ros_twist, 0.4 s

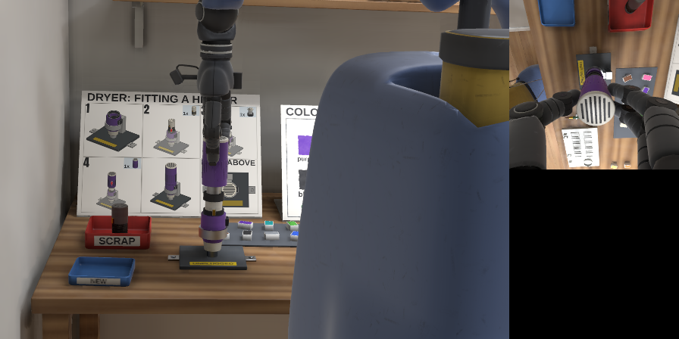R 669 130 222, 0 -1 -100, 93 -37 0, 38, tips 0 -31 176, 15 29 177, -15 31 177. Camera -844 617 584, 91 -34 -24, -34 -94 4

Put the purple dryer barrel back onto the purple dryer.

twist: {linear: {x: 0.002, y: -0.001, z: -0.095}, angular: {x: 0.00, y: 0.00, z: 0.00}}
gripper: {position: 0.024}
thumb: {thumb_x: 0.000, thumb_y: 0.000, thumb_z: 0.000}
index: {index_x: 0.000, index_y: 0.000, index_z: 0.000}
middle: {middle_x: 0.000, middle_y: 0.000, middle_z: 0.000}
